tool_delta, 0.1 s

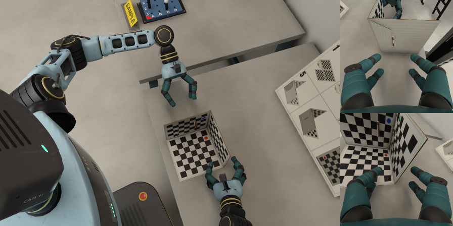R 138 882 213, 0 50 87, 95 -27 15, 58, tips 19 -37 131, 19 37 131, -19 36 131, -19 -56 130. L 6 840 445, 27 61 -74, -94 0 -34, 60, tips 18 37 131, 19 -39 131, -19 -37 131, -19 37 131. Base. Camera 938, -4 91 42, 100 4 0

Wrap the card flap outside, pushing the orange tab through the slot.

R495511440500500518499t500500500i500499500m500501500r500517501 L498514453500500500499t500500500i500502500m500500500r500500500 B500500500
